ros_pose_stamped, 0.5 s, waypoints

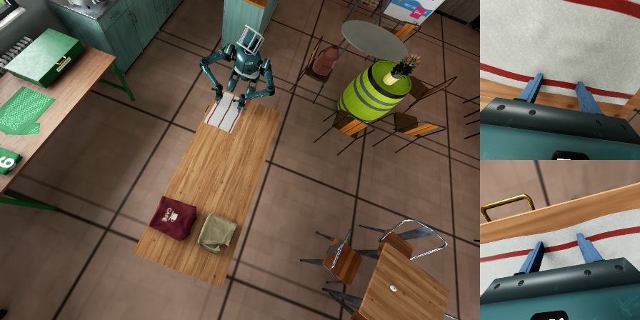R 478 -144 795, 0 0 -100, -100 0 0, 64. L 476 119 794, 0 0 -100, -100 0 0, 65. Base. Camera 1833 320 2724, -37 1 -93, -35 93 15
right_pose: {position: {x: 0.4776, y: -0.1442, z: 0.7946}, orientation: {x: -0.707, y: 0.708, z: 0.000, w: 0.001}}
right_gripper: {position: 0.0637}
left_pose: {position: {x: 0.4762, y: 0.1193, z: 0.7941}, orientation: {x: 0.708, y: -0.706, z: -0.001, w: 0.001}}
left_gripper: {position: 0.0645}
base: {forward: 0.0000, left: 0.0000, turn_left: 0.000}

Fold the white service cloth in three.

right_pose: {position: {x: 0.4777, y: -0.1442, z: 0.7885}, orientation: {x: -0.707, y: 0.708, z: 0.000, w: 0.001}}
right_gripper: {position: 0.0577}
left_pose: {position: {x: 0.4762, y: 0.1192, z: 0.7893}, orientation: {x: 0.708, y: -0.706, z: 0.000, w: 0.000}}
left_gripper: {position: 0.0572}
base: {forward: 0.0000, left: 0.0002, turn_left: 0.000}
